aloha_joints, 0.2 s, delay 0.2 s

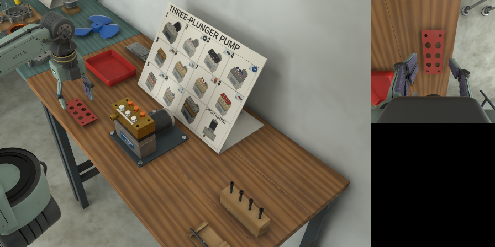R joints -108 95 83 96 -96 -96 97, 493 455 68, 0 0 -100, -100 -7 0, 73. Torso joints 617. Base. Camera 258 -492 826, 41 60 -69, 82 -57 -1
[-1.884, 1.664, 1.456, 1.676, -1.679, -1.675, 1.701, 0.60, 0.617, 0.000, 0.000, 0.000]

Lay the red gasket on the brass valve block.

[-1.886, 1.646, 1.470, 1.684, -1.659, -1.662, 1.696, 0.60, 0.617, 0.000, 0.000, 0.000]
